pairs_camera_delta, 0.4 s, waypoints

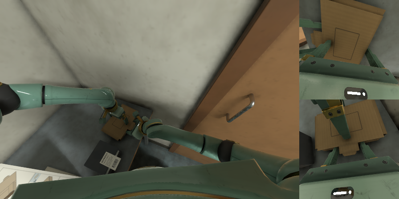R -106 160 637, -62 15 77, 47 -71 52, 66. L -184 115 648, 7 62 78, -88 -33 34, 107. Base. Head -5 54. Camera 1433, 0 -59 -81

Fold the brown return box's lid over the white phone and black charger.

R: position x=+1 y=+1 z=+0 rotation rx=+0.1 ry=-0.2 rz=+0.1 grip=+1 | L: position x=+1 y=+5 z=+5 rotation rx=+0.9 ry=-1.8 rz=+1.4 | base forward=+0 left=+0 turn_left=-0.1 | head pan=+0.5 tilt=-0.1
